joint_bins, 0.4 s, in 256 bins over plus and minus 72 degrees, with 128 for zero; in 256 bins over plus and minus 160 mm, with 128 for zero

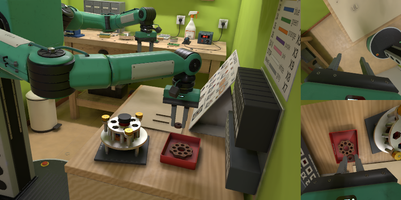R joints 83 24 -84 68 -97 90 -46, 728 -157 109, 0 0 -100, -100 1 0, 24. L joints 52 75 -41 117 87 -105 -7, 470 429 184, 0 0 -100, -70 -71 0, 60. Torso joints 600. Camera 766 -878 503, -17 90 -41, 98 21 6

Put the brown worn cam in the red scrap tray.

124 133 127 122 127 123 122 47 128 128 128 128 128 128 128 140 128
